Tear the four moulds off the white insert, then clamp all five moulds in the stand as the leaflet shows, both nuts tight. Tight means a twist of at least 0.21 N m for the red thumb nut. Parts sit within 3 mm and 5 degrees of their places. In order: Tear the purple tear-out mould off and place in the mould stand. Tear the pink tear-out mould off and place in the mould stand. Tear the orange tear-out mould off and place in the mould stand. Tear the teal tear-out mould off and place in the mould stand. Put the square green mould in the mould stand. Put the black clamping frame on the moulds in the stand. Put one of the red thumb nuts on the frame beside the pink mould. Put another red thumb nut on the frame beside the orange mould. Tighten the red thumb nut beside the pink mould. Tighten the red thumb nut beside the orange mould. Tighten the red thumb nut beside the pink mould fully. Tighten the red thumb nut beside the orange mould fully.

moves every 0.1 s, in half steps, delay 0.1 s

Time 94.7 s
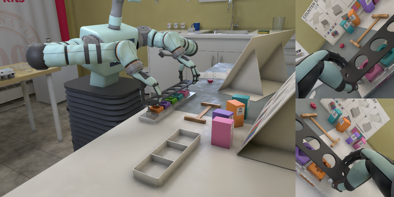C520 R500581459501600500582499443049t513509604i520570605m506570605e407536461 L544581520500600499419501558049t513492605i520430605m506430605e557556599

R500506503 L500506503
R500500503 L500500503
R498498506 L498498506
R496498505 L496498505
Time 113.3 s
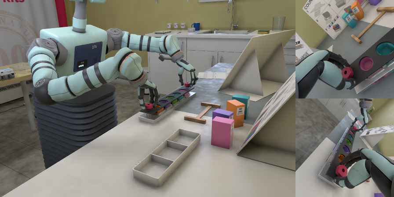C520 R499584457500600500553500585030t513519604i521561606m505561605e420560446 L544584521499600499404499529029t514482604i521441606m505441605e526550603

R499496502500394500500 L497494500504394498500
R499494502498436499500i499500499 L497492500502436497500i500499500m500499500
R498494503497478500500i499500499 L499492502501478498500
Ri499500500 L496494502i499497500m500498500
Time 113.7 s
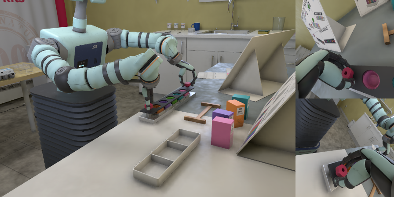C520 R499583457500600501505499600030t513518604i520561605m505561605e432553452 L544583521500600499402500479029t514482604i521441606m505440605e525542591

Lt499500500
R499498502497502500500t500502500i500499500m500498500 L496498502500502500500t499498500i499505500m500503500
R499498502497510500500t500504500i500495500m500496500 L498498503500510500500t499496500m500505500
R496496502500520500500 L498498503500520500500t500496500
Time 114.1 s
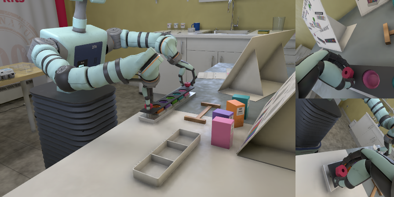C520 R499583457500600499508501600028t513519604i520560605m505559605e431553451 L544583521500600499402500482026t513481604i520442606m505441605e525543592

R496496502500532500500t500504500m500496500 L496496502500532500500t500496500i500502499m501500500
R497496500500546500500t500500501i499500500m501500500 L494496501500546500500t500499500i500504499m500501500
R497496500500574500500t501504499i500498499m500498499 L494498501500574500500t500495499i499507499m500504499
R496498499500600500500t502509498i499496499m500497499e430540474 L496498502500600500500t500491498i499509498m500507498
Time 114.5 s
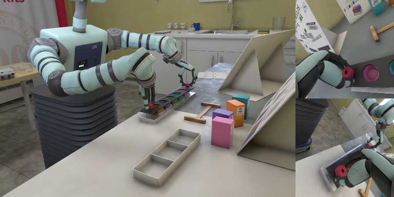C520 R499583457499600499545501589025t512520605i520559605m506558605e422558447 L544583521500600500402500520024t513479604i521443606m505441606e526549600

R496498502500610497500t502512497i499494499m500495499 L496498502500612500500t501489497
R496496502500612497500i499494499m500495499 L496498502500614500500
R498496503500614497500t502511497i499493498m500494498 L497498505499614502500
R498498503501614498500e481496492 L498498503499612502500
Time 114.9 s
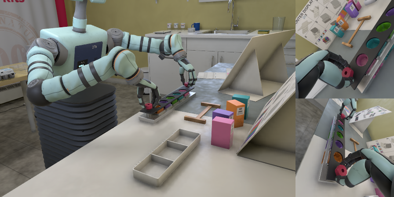C520 R499583457499600499597501524023t512522604i520558605m505557605e408561442 L543583521500600501452499588022t513478604i521444606m505442606e525555613

R498496503501614498500 L500496503499612502500
R499496504500614497500 L500496503499614502500
R500498503498614499500 L499498502499614502500
R500496503500614500500 L499498502499612502500
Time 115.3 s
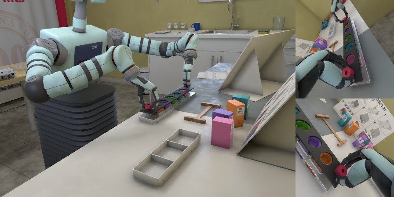C520 R499584457500600501581501441022t511522604i520557605m505557605e413557442 L543583521500600501536499593022t514478604i521444606m505443605e525557606

R500496503500614500500 L499498502500614500500
R502496504497604500500t504512497i499494499 L500496500500606500500
R502496501494564501500 L500496500500566500500
R502494501497522500500
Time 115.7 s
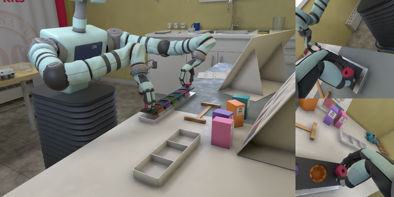C520 R499584458500600500523500403022t511522604i520557605m505557605e427548447 L543583521499600499588501547022t515478604i521444606m505443605e523550587

hold
Lt498491498i498506499m500503499
R499496502500500500500t506512497 Lt497492498
hold
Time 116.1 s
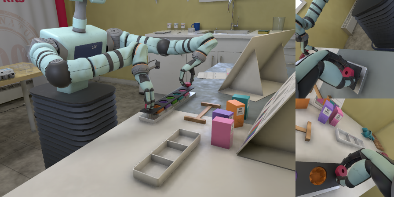C520 R499583458501600500522500402022t511522604i520557605m505557605e427547447 L544583521500600500589500546023t515479604i520444606m505443605e522550587

Li499506498
hold
Rt504511498i500495499m500496499 Lt498493499m500503499
R500496503499492502500t502504500i500498500m500498500 L497496500501494498500t499497500i500502500m500501500
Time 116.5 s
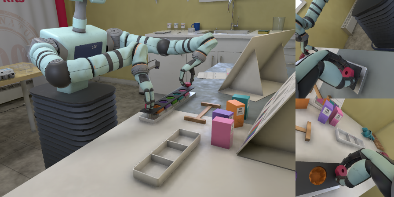C520 R499583457501600500522500402023t512522604i520557605m505557605e427547447 L544583521500600500589500546023t514479604i520444606m505443605e522550587

R502496501499482502500t500499500i500501500m500501500 L497496500501482498500t500501500i500500501m500499500
R500496500499472502500 L499496502500470500500i500498501
R499496502499458502500t500498500i500502500m500502500 L499496502500458500500t500501500i499498500m500498500
R496498502500432500500i500502500m500502500 L498498503500432500500t500502500i499497500m500497500
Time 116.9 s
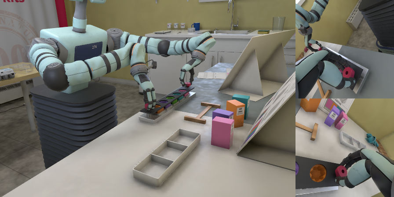C520 R499583458500600500542500409026t512519604i520558605m505558605e423552445 L544583521500600501577499564026t514481604i520442607m505442605e524552593

R494498501500404500500t500499500 L495498504500404500500t501503500i499497499m500497500
R494496501500390500500 L496496502500390500500t501502500
R496496499500386500500i500501500m500501500 L496496502498388499500t500500499i500496500
R498496499501386498500 L497498500498388499500t499499500i500498500
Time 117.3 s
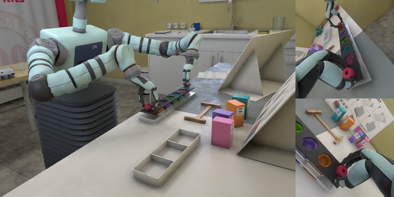C520 R499583458499600499594501467029t512519604i520560605m505560605e409559442 L543583521500600502508498600031t514483604i519439606m505439606e525555611

R500496497501386498500e489522502 L497498500497386500500
R500498497503386500500 L497498500498386499500t499500500i500501499
R498498499502388501500t500499500 L498498499498388499500e504486463
R498496499500388500500 L498496499498388499500
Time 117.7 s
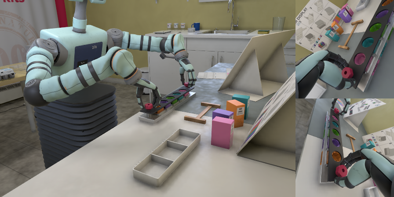C520 R499583457499600499586501551029t512518604i520561605m505560605e411561443 L543584521499600500429499570031t513482604i520439605m505439606e526551611

R499496502502386501500 L499496502500386497500
R499496502502386501500 L500496500501386498500
R499496502500390500500 L498494499501390498500
R499496502498426499500 L497494500502426497500
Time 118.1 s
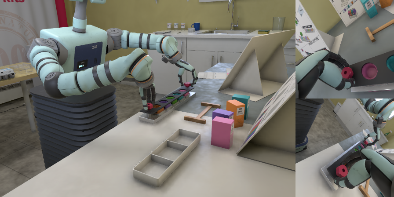C520 R499584456500600501517500599030t512518604i520561605m505561605e429555450 L544584520499600498400499492031t513482604i520439605m505439606e525543594

R499494502497472500500 L498492503504470498500
L498494503503494500500
R496496502 L496496502
Rt501502500i500498500m500499500 Lt499499500i500501500m500502499
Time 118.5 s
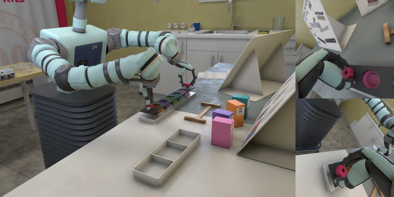C520 R499583456500600500505500600030t512518604i520561605m505561605e432552451 L544583521501600500402501479031t513482604i520439605m505439606e525540591

R497498500500508500500t501505500i500495500m500495500 L497498500500508500500t499496500i500504500m500506499
R498496503500518500500m500500501 L499498502500518500500m500505500
R496496502500530500500t500504500i500501500m500501500 L498498503500530500500t500496500i500504500m500499500
R497498500500542500500t500501500i500499500m500499500 L496496502499542502500t500496500i500504500m500498500
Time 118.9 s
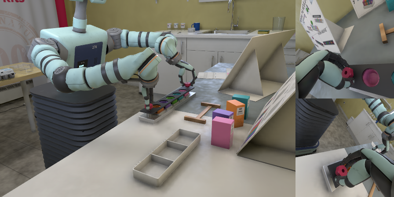C520 R499583457499600500518501598026t512521604i520559606m505560606e429554449 L544583521501600500400501492025t513479604i520442605m505441606e525543594

R497498500500568500500t501505499i499496499m500496499e452534481 L494498501499568502500t500499500i500501500m500502499
R496498502500596500500t501509498i499493499m500493498 L496498502500596500500t500496499i500503499m500506498
R496496502498610499500t501511497i499493498m500493498 L498496503500610500500t500492498i499505499m500509498
R498496503500614497500 L498496503499614502500t500490498
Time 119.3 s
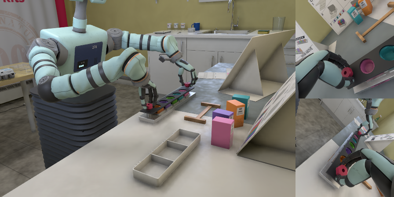C520 R499583457498600499575502566023t512523604i520558605m505559605e414561444 L543584521500600501417499556023t513477604i520443605m505441605e526551608

R499496502500614497500e452506485 L499496504499614502500i499505499m500508498
R499496502500612497500 L500498503499612502500i500505499m500508498
R498498503500612497500 L500498503497612500500t500490497
R499498502501612498500 L500498503499614502500i500504499
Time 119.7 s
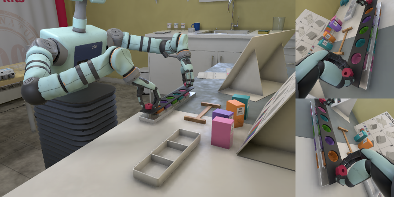C520 R499584457499600499599501485022t512523604i520558605m505558605e407559441 L543584521500600501489499599022t514478605i520444605m505442605e525555613

R500496503501614498500 L502498501499614502500
R500496503500614500500 L500498500499614502500
R500498500500614500500 L500496500500614503500t497489497
R500496500498610499500 L498496499502610501500
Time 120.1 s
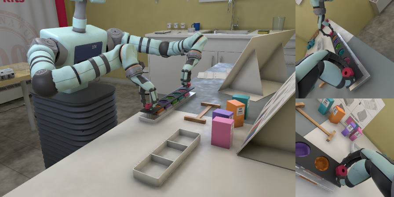C520 R499584458500600501552501415022t512523604i520558605m505558605e420552444 L543584521500600501569500572022t515478604i520444605m505443605e524553597

R500494500497574500500 L498496499500574500500
R500494500497530500500 L497496498500530500500
R497496500499506502500
R497496500
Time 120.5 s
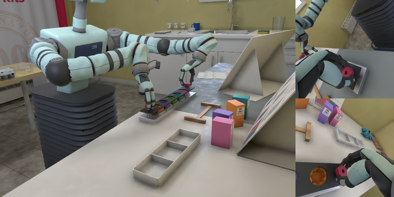C520 R499584458501600499521499402022t511522604i520557605m505557605e427546447 L544584521500600500589500545022t515478604i520444605m505443605e523549587

Rt503510498i499497500m500497499 L497496500500500500500t496489497m500506498
hold
hold
hold
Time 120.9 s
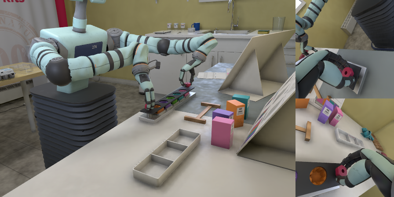C520 R499583458500600499521499402023t512522604i520557605m505558605e427546447 L544584522500600500589500545022t514478604i520444605m506442605e523549587

Rt503509498 L496498499500498500500t496490497
R498496499500490500500t501504499i500498499m500498499 L496496499503490500500t498495499i500502500m500503499
R500496500502480501500t499500500i500501500m500501500 L495496497503480500500t501500500i500499500m500499500
R497496500502468501500t500499500 L495496497500468500500t501501500
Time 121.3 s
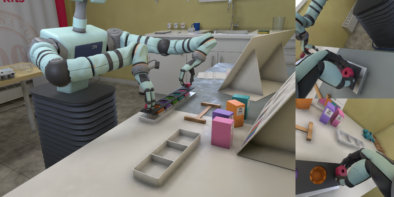C520 R499583457500600500529500404024t512521604i520558605m505558605e426548446 L543584521500600501585499552024t514479604i520444605m506442605e523550589

R497498500500454500500t500499500i500502500m500502500 L496496499500454500500t500501500i500498500m500498500
R496498502500428500500t500498500i500503500m500503500 L496496502502426501500t500501500i500497500m500497500
R494498501503400500500 L496496502500400500500m500497500
R494496501503388500500t499498500 L494496501498388499500
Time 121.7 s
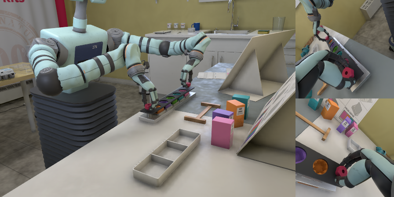C520 R499584458498600501574502433029t513519604i520561605m505561605e415555443 L543584521500600502546498589029t514481605i520441605m506439605e525555604

R494496501501386498500 L494496501497386500500
R497498498501386498500t500499500 L497498500497388500500
R500498497501388498500 L497498500497388500500t499501500i500499500
R500498500503388500500e521520512 L497498500498388499500
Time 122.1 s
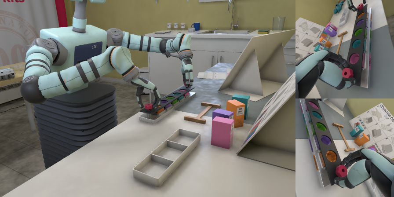C520 R498583457498600499599502514031t512518604i520561605m505562605e407559441 L543584521500600501461499592030t514482605i520440605m506438605e526551615

R499498502503386500500 L497498500500386500500
R500496500503386500500 L498496499500386500500
R500494500503386500500 L500496500501386498500t499500500
R498496503502386501500 L499496502501386498500
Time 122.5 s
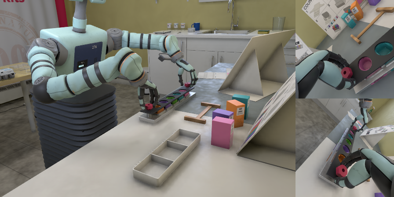C520 R499584456499600500553500585031t512518604i520561605m505562605e420559446 L543584520499600499404499529031t513482605i520439605m506438605e527545603

R498496503500394500500 L499494502502394497500
R499494502498434499500 L499492502502436497500m499501500
L498492503504478498500
L496494502503496500500m500501500
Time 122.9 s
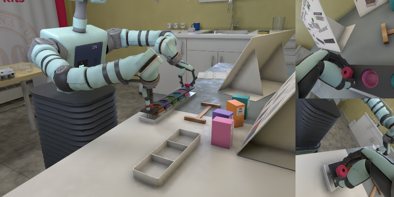C520 R499584456500600501505499600031t512518604i520561605m505562605e432553451 L544584520500600499402500479031t513482605i520439605m505438605e525538591

hold
hold
hold
R499496504
hold
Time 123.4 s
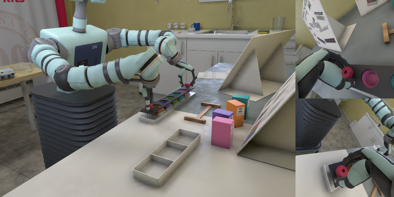C520 R499583456500600500505500600031t512518604i520561605m505562605e432552451 L543584520500600500402500479031t513482605i520439605m506438606e525538591

Lm500501499
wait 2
R497498500500508500500t500505500i500495500m500495500 L499496502500510500500t500495500i500505500
R497498500500520500500 L499496502500520500500m500500501
R496496502500532500500t500505500i500495500m500495500 L498498503500532500500t500495500m500500501
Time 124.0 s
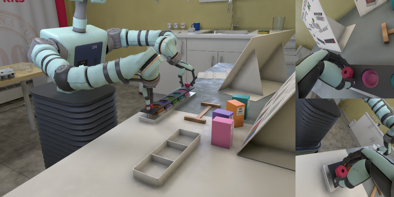C520 R499583456500600500510500600027t512520604i520559606m505560605e430553450 L544584520500600500401500485028t513480605i520441605m506439605e525539592

R496496502500546500500t500501500i500499500m500499500 L496498502499546502500t500499500i499501500m500501500
R497498500500574500500t501505499i499497499m500497499 L496498502499574502500t500496499i499502499m500503499
R497498500500600500500t502510498i499495499m500495498e428538473 L496496502499600502500t500492498i499505499m500504499
R496498502498612499500t502512497i499494499m500494498 L498496503500610500500t501491497m500505498
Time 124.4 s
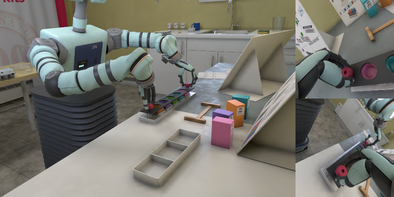C520 R499584457498600499553501585024t512522604i520558606m506559606e418559445 L543584520499600500405499531024t513477604i520442605m505439605e527547605

R498498503500614497500t502512497i499492499m499493498 L499496504498614499500t500491497i499506498
R499498502501614498500i499492498 L499496504497614500500
R499498502501614498500i499493498 L500496503499612502500t500490498i499506499m500506499
R498498503500614497500e504488498 L502496501499614502500
